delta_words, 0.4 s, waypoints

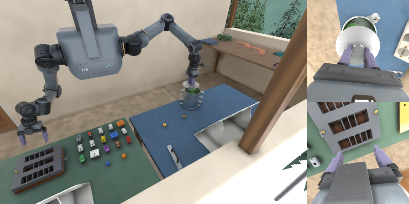R -695 685 556, -11 97 -22, -93 -18 -32, 94. L 284 610 1053, 0 100 0, 28 0 -96, 38. Base. Camera 835, -2 60 80, 100 3 0

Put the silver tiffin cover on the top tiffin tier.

R right 0 L right 21 down 33 away 5 tipaway 0 close 38 B500500500
